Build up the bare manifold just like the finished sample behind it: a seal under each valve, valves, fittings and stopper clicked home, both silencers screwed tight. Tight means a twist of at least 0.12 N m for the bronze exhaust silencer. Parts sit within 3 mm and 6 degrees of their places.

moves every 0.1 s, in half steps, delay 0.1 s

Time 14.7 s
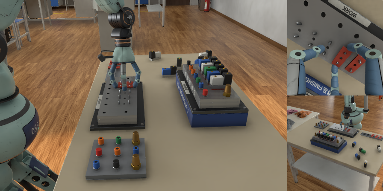C526 R476602482502598479498521598063t500463646i536519646m464519647e428474466

R500498500499500498500t500490500i506505500m495505500
R500492500t500493500i506505500m495504500
R500484504
R496476521i501501500
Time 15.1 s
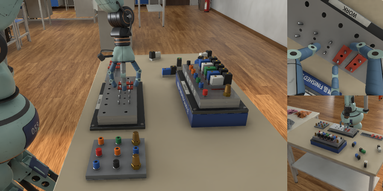C526 R476601482503598479498521598079t500452646i542524646m459524647e427473466

R490474543
R482482572
R476492594
R474498606
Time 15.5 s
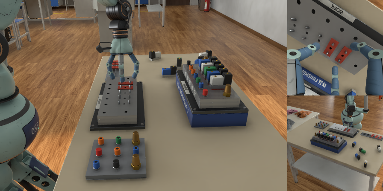C526 R473596494503598478498522598081t500452646i542524646m458524647e425472468

R473500608501498502500
R473500608
R473500608
R472502606
